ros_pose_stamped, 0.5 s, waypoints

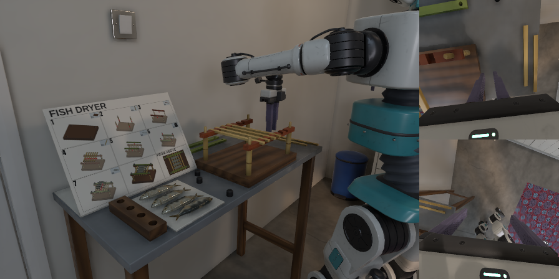R 340 -272 263, 0 0 -100, -77 -64 0, 128. L 485 179 97, -1 0 -100, 53 -85 -1, 25. Base. Camera -530 732 412, 92 -25 -31, -27 -96 0
right_pose: {position: {x: 0.3396, y: -0.2719, z: 0.2629}, orientation: {x: -0.906, y: 0.423, z: -0.001, w: 0.001}}
right_gripper: {position: 0.1280}
left_pose: {position: {x: 0.4849, y: 0.1786, z: 0.0969}, orientation: {x: -0.962, y: -0.274, z: 0.002, w: 0.003}}
left_gripper: {position: 0.0248}
base: {forward: 0.0000, left: 0.0000, turn_left: 0.000}

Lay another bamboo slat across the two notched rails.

right_pose: {position: {x: 0.3396, y: -0.2719, z: 0.2628}, orientation: {x: -0.906, y: 0.423, z: 0.000, w: 0.001}}
left_pose: {position: {x: 0.5774, y: 0.0654, z: 0.0327}, orientation: {x: -0.960, y: -0.278, z: -0.001, w: 0.000}}
